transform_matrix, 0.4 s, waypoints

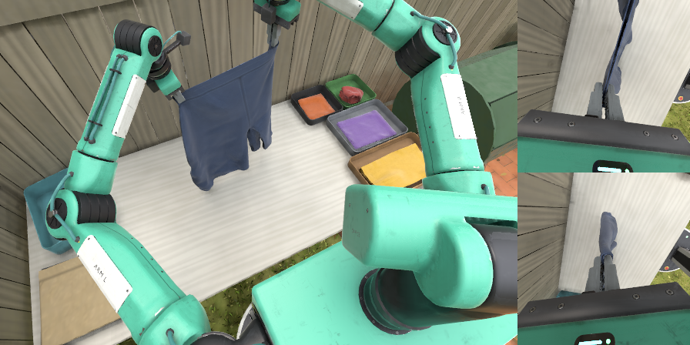R 723 -178 609, 13 -2 -99, -89 -45 -11, 3. L 710 118 525, 18 -24 -95, -98 -13 -15, 6. Base. Camera 90 186 1067, 47 -25 -85, -44 -90 2
right matrix: 0.441 -0.888 0.131 0.723 -0.894 -0.448 -0.025 -0.178 0.081 -0.106 -0.991 0.609; gripper: 0.003
left matrix: 0.085 -0.980 0.181 0.710 -0.962 -0.128 -0.240 0.118 0.258 -0.153 -0.954 0.525; gripper: 0.006
base: 0.000 0.000 0.000

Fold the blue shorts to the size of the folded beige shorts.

right matrix: 0.252 -0.960 0.126 0.733 -0.967 -0.246 0.059 -0.173 -0.025 -0.137 -0.990 0.567; gripper: 0.002
left matrix: 0.016 -0.989 0.150 0.730 -0.995 -0.031 -0.096 0.137 0.099 -0.148 -0.984 0.547; gripper: 0.002
